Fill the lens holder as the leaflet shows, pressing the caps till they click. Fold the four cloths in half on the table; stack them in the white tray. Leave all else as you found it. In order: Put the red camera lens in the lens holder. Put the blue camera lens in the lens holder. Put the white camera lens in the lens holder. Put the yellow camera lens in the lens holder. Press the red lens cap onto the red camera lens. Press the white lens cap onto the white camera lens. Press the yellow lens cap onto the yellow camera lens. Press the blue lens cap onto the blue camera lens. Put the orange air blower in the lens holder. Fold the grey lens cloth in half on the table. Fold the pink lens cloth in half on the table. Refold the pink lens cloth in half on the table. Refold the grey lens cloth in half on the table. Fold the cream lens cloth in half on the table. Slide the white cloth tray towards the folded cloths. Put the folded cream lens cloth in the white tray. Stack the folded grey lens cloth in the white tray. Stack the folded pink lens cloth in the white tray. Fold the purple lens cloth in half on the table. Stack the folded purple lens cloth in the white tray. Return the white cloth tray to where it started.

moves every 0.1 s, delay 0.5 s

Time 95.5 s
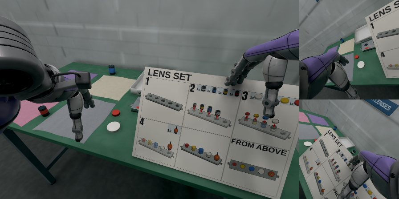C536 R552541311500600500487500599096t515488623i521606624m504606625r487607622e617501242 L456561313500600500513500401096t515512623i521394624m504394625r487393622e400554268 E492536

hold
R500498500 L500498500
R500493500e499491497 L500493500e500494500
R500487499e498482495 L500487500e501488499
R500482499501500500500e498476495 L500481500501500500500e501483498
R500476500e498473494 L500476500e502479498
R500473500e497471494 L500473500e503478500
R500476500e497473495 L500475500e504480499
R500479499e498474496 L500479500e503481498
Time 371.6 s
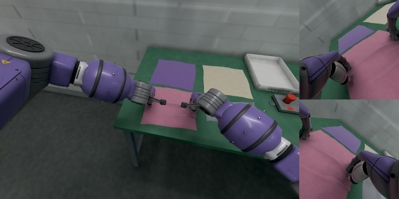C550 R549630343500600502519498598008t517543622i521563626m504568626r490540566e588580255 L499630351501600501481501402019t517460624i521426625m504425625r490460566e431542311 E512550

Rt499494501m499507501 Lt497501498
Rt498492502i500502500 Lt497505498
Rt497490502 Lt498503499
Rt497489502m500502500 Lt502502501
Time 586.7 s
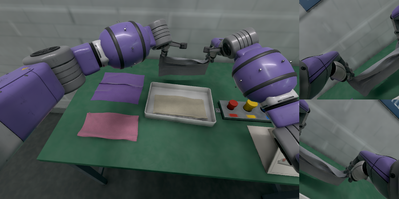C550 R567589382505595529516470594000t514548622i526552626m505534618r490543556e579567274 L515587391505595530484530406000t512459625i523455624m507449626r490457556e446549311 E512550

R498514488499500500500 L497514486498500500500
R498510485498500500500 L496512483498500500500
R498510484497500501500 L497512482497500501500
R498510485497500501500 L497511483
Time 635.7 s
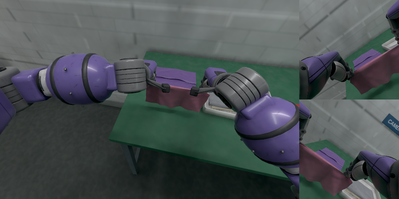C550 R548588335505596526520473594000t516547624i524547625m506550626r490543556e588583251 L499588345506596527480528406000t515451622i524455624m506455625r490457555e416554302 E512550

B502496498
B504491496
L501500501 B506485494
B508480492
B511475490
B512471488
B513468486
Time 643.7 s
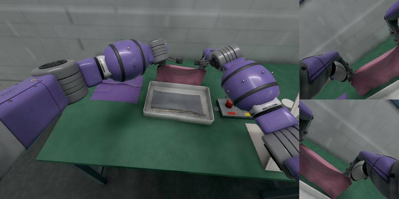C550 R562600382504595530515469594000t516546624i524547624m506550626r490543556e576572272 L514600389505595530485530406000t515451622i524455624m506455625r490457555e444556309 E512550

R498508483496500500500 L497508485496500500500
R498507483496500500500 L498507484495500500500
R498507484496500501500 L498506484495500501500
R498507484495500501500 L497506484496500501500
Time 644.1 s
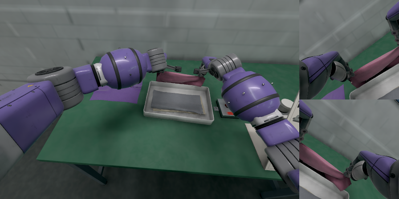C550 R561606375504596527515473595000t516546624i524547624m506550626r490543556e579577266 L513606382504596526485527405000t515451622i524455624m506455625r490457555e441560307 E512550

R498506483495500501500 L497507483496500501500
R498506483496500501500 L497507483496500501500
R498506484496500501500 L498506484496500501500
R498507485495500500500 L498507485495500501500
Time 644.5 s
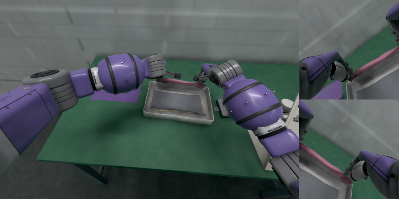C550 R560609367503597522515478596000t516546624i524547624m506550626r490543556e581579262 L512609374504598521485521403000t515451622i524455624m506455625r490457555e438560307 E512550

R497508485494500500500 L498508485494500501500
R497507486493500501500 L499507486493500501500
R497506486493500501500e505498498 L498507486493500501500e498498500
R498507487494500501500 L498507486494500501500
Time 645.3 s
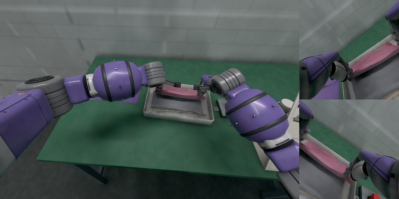C550 R557615353501600507516493599000t516547624i524546624m506550626r490543556e584582257 L509615361501600506485506401000t515451622i524455624m506455625r490457555e435562305 E512550

R499507491497500500500 L499507490497500501500
R499506491496500501500 L499507490497500501500
R499506492497500501500 L498507492497500500500
R499504495498500500500 L498504496498500500500
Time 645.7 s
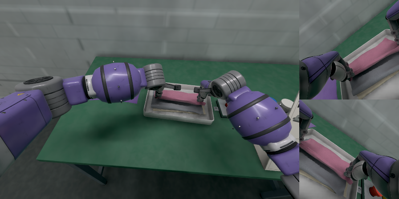C550 R557619347500600499516501599000t516548623i524547624m506549626r490543556e585582255 L509618354500600499485499401000t515451622i524455624m506455625r490457555e433563304 E512550

hold
hold
R501500500
hold
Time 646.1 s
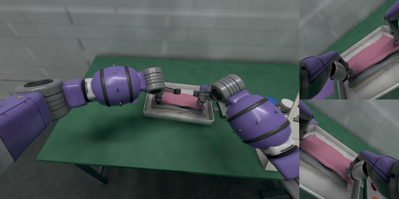C550 R556621343499600494516506599000t516548623i524547624m506549626r490543556e585583254 L508621350499600494485494401000t515451622i524455624m506455625r490457555e433565303 E512550

hold
R500501499 L500501499
R499502498t505531481i494486493m498483488r500500501 L500502498t505472482i494514492m498513489r500501502
R500502498t501507495i499500499m500500496r500499505 L500502498t502495495i499498499m500496497r500501505
Rt499482501i501518502m500516499r500497507 L500501499t500519502i501481502m501478502r501504507
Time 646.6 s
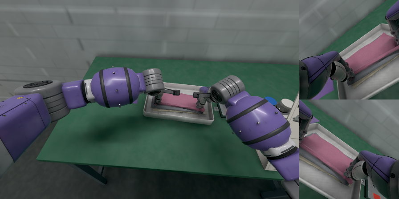C550 R556622342499600493516507599000t516548623i524547625m506549626r490543556e585583254 L508622349499600493485493401000t515451622i524455624m506455625r490457555e433565303 E512550

R500500499t499474502i499521501m500517500r500499506 L500500499t500526503i500480501m501481501r500502507
Rt500475503i500517501m500518502r500499505 L500500499t500531504i501484501m500478502r500501506
Rt500487501i499510499r500500504 L500500499t499520502i499491500m500488500
Rm500504500r500499503 Lt499505501m500495501
L500500499m500500501
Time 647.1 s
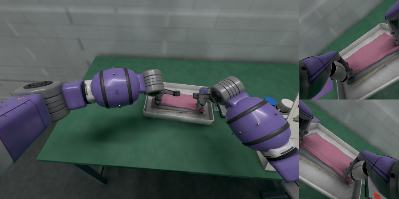C550 R556623341499600493516507599000t515548622i525549625m506551625r490542559e585583253 L508623349499600493485493401000t515450621i524451625m506453623r490458559e433565303 E512550

R500499499 Lt500496500
R500499498 L500500498
R500500496 L499500496
R499500495 L499500495
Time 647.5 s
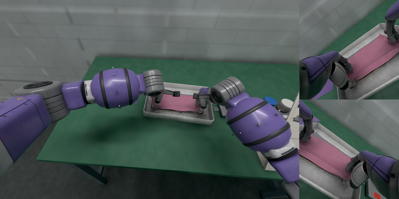C550 R556623341499600493516507599030t515524624i524569625m506569626r490540566e585584253 L508623348499600493485493401034t515480624i524432626m506429625r490460566e433565303 E512550

R499500495499500500500 L499499495499500500500
R499500495 L499499495
R499500495 L499500495
R499500495 L499500495
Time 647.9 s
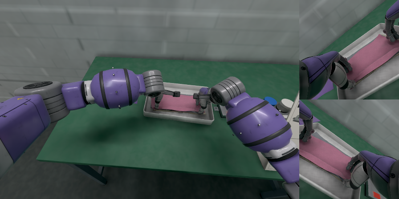C550 R556623341499600493516507599031t515524624i524570625m506570626r490540566e586584252 L508623348499600493485493401030t515476625i524431626m506431626r490460566e432566303 E512550

R499499495499499500500 L499499495
R500494497 L500495497499500500500
R500489498499500500500 L500490499
R500488499 L500487500499500500500e499491504
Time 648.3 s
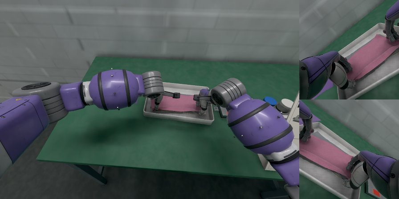C550 R555623338499600492516508598031t515524624i524570625m506570626r490540566e586584251 L507622345499600492485492401030t515476624i524431626m506431626r490460566e431566302 E512550

R500488499 L499488499499500501500
R500488499499500501500 L499488498
R500489498 L500488498499500500500
R500493499499500500500 L500492499
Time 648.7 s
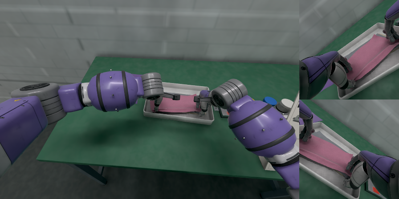C550 R555621337499600492515509599031t515524624i524570625m506570626r490540566e587584251 L507621344499600491485491402030t515476624i524431626m506431626r490460566e431565302 E512550

hold
hold
hold
R498506505503500500500t500502500i500499501m500498500
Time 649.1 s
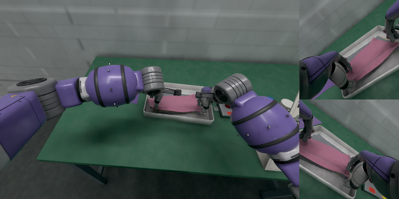C550 R555616336498600490515510598031t515524624i524570625m506570626r490540566e588582252 L507616343498600490485490402030t515476624i524431626m506431626r490460566e430563304 E512550

R497512509506500499500t500505499i500499500m500498499
R496515510507500499500t501511498i499496499m500495498r500500498
R496514510507500499500t500500501i500499500m500499500r500501500
R497513506505500499500t500497501m500501501r500500501
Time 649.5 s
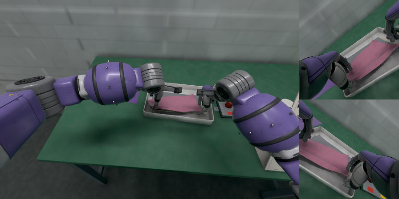C550 R555615336498599490515510598031t515524624i524570625m506570626r490540566e588582252 L507615343499599490485490402030t515476624i524431626m506431626r490460566e430562304 E512550

R499509503m500502501r500500501
R500507500502500500500
R500506499502500500500
R500506499502500500500
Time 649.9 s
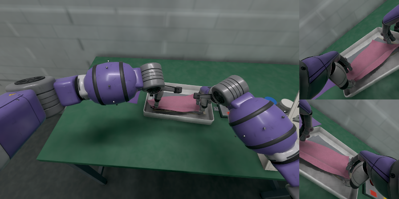C550 R554620340500600498515502599021t516531623i523567625m506566624r490540565e585585251 L507615343499599490485490402030t515476624i524431626m506431626r490460566e430562304 E512550

R500506500
R500504500501500500500
hold
R500500500
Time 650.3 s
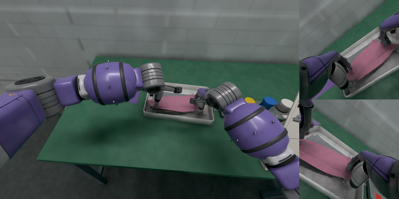C550 R553624341500600502515498599027t515526625i524568626m506568625r490540566e585586249 L507615343499599490485490402030t515476624i524431626m506431626r490460566e430562304 E512550

hold
hold
hold
hold
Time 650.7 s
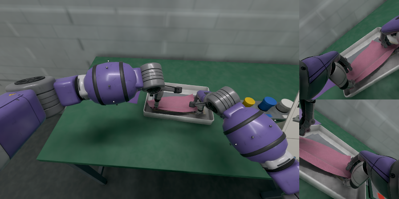C550 R553625341500600504515496599027t515526625i524568626m506568625r490540566e584587248 L507615343499599490485490402030t515476624i524431626m506431626r490460566e430562304 E512550

hold
hold
hold
hold
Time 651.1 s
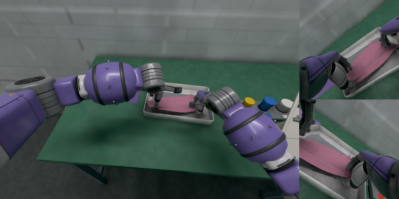C550 R553625341500600504515496599027t515526625i524568626m506568625r490540566e584587248 L507615343499599490485490402030t515476624i524431626m506431626r490460566e430562304 E512550

hold
hold
hold
hold
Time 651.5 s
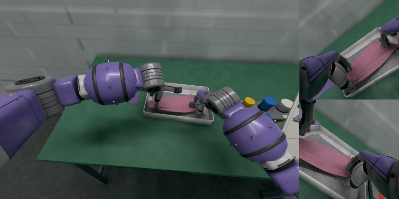C550 R553625341500600504515496599027t515526625i524568626m506568625r490540566e584587248 L507615343499599490485490402030t515476624i524431626m506431626r490460566e430562304 E512550

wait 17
Rt500504500i500497500m500497500
R500501500t500506500i500494500m500495500
R500502500t500506500m500495500
R499502499t500505500i500494500m500495500
Rt500505500i500494500m500495500
R500501500t500505500i500494500m500495500
Rt500505500i500494500m500495500
Rt500505500i500494500m500495500
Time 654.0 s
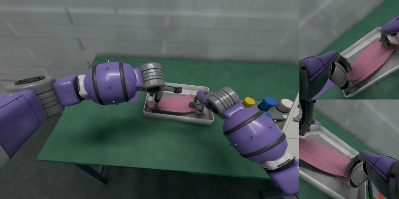C550 R553626341500600504515496599018t515531625i524563626m506564625r490540566e584587248 L507615343499599490485490402030t515476624i524431626m506431626r490460566e430562304 E512550

Rt500505500i500494500m500495500
Rt500505500i500493499m500495500
Rt500506500i500493499m500495500
Rt500507499m500494499
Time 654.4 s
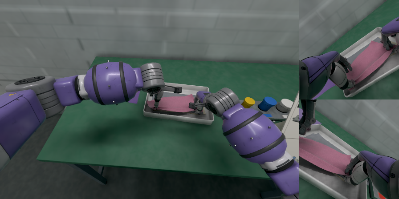C550 R553626341500600504515496599006t515536625i524557626m506558625r490540566e584587248 L507615343499599490485490402030t515476624i524431626m506431626r490460566e430562304 E512550

Rt500508499m500494499
Rt502520492i496490496m499491495r500500499
Rt504537482i493483492m498483490r500500497
Rt507551469i490477487m497475483
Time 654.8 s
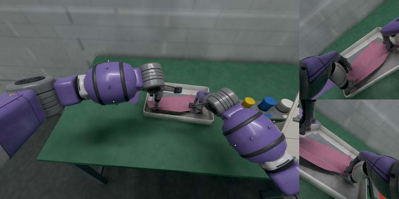C550 R553626341500600504515496599000t515540626i525550626m506552626r490540566e584587248 L507615343499599490485490402030t515476624i524431626m506431626r490460566e430562304 E512550

Rt507551470r500500497
Rm497476484r500500497
hold
R500499500r500500497 L500500501
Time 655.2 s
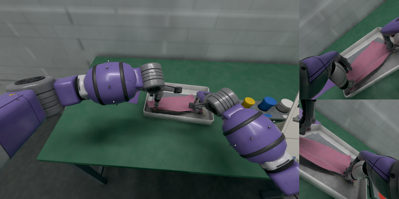C550 R553626341500600504515496599000t515540626i525548625m506551626r490540565e584587248 L507615343499599490485490402030t515476624i524431626m506431626r490460566e430562304 E512550

R500496500r500500497 L501499504
R500492501 L502499507
R500490501r500501497 L502499509
R500490501 L501499509
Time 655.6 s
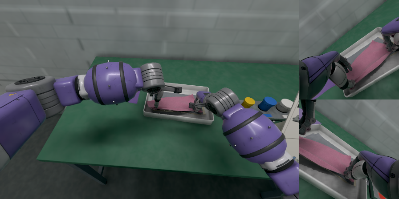C550 R553626341500600504515496599000t515543625i525549625m506551626r490540561e584587248 L507615343499599490485490402030t515476624i524431626m506431626r490460566e430562304 E512550

R500490501 L501498509
R500490501r500501499 L501498509
R501490501 L502498508
R501490501r500502499 L502499508
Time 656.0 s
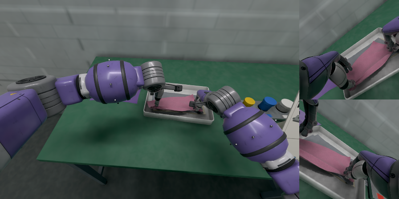C550 R553624341500600504515496599000t515543625i525549625m507551626r490541558e585587249 L507614346498599489485489402030t515476624i524431626m506431626r490460566e431562304 E512550

R500494501e503496504
hold
R500499500 L500500500
hold
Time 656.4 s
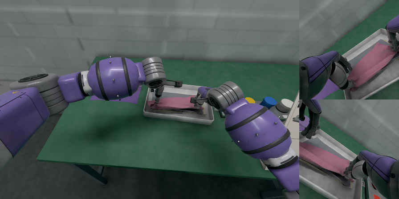C550 R553619342500600504515496599000t515543625i525549625m507551626r490542556e585585250 L508614349498599490485489402030t515476624i524431626m506431626r490460566e433561305 E512550

R500500500
hold
R500497501 L500497502501500500500
R501488502501500499500 L500491505504500499500
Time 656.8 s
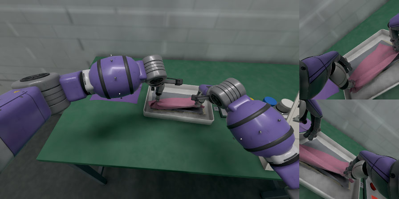C550 R553617342500600504515496599000t515543625i525549625m507551626r490543555e586584251 L508613351499599490485489402030t515476624i524431626m506431626r490460566e434561305 E512550

R502481503 L499486507507500499500
R503480503501500500500 L498484508508500499500
R502480503502500500500 L499484508508500499500e495492502
R502480503 L499484508508500499500
R502481505502500500500 L500484508507500499500
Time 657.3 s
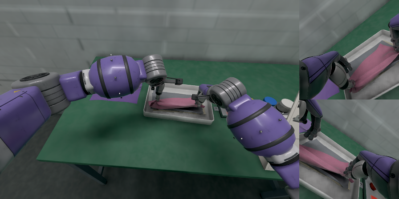C550 R553615342501600504515496599000t515543625i525549625m507551626r490543555e586584251 L508612352499600492485492401030t515476624i524431626m506431626r490460566e433561305 E512550

R502482509503500500500 L501482511506500499500
R502483511504500499500 L502481512505500499500
R502483512505500499500 L503481512504500499500
R503482513505500499500 L503482512504500500500
